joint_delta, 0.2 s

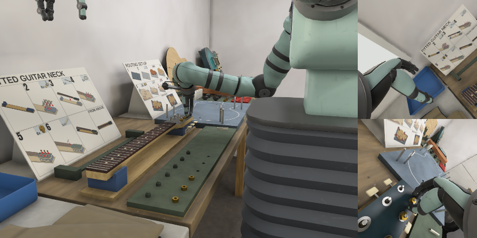R joints 20 23 -12 92 45 -143 149, 441 -365 58, 0 0 -100, 7 -100 0, 22, tips 12 22 104, 20 57 105, 6 57 105. L joints 77 75 -53 110 101 -95 82, 501 255 389, 0 0 -100, -100 0 0, 70, tips 12 2 105, 18 -80 105, 3 -81 105. Torso joints 384. Base. Camera 77 774 329, 32 -92 -24, -94 -33 0

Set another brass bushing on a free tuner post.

R500499501502500497500501t500500500i500500500m500501500 Lt500500500i500500500m500500500 B500500500
